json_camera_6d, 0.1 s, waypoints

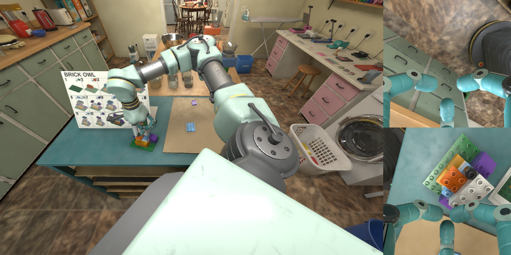R -219 13 587, 1 64 77, 9 -77 64, 10, tips 0 -14 133, 11 6 132, -10 6 132. L -522 388 117, 0 64 77, 41 -70 59, 27, tips 0 22 133, 18 -11 133, -18 -10 133. Base. Head -54 50. Camera 1433, 0 -64 -77
{"right": {"position": [-0.219, 0.013, 0.587], "rotation": [-0.996, -0.059, 0.062, 0.085, -0.766, 0.638], "gripper": 0.010, "thumb": [0.000, -0.014, 0.133], "index": [0.011, 0.006, 0.132], "middle": [-0.010, 0.006, 0.132]}, "left": {"position": [-0.522, 0.388, 0.117], "rotation": [-0.914, -0.311, 0.262, 0.406, -0.699, 0.588], "gripper": 0.027, "thumb": [0.000, 0.022, 0.133], "index": [0.018, -0.011, 0.133], "middle": [-0.018, -0.010, 0.133]}, "base": [0.000, 0.000, 0.000], "head": [-0.941, 0.873]}

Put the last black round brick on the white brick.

{"right": {"position": [-0.199, -0.008, 0.585], "rotation": [-0.964, -0.211, 0.161, 0.265, -0.727, 0.634], "gripper": 0.035, "thumb": [0.000, -0.026, 0.133], "index": [0.023, 0.013, 0.132], "middle": [-0.022, 0.013, 0.133]}, "left": {"position": [-0.522, 0.387, 0.117], "rotation": [-0.918, -0.304, 0.255, 0.397, -0.702, 0.592], "gripper": 0.027, "thumb": [0.000, 0.022, 0.133], "index": [0.018, -0.010, 0.133], "middle": [-0.018, -0.011, 0.132]}, "base": [0.000, 0.000, 0.001], "head": [-0.937, 0.873]}
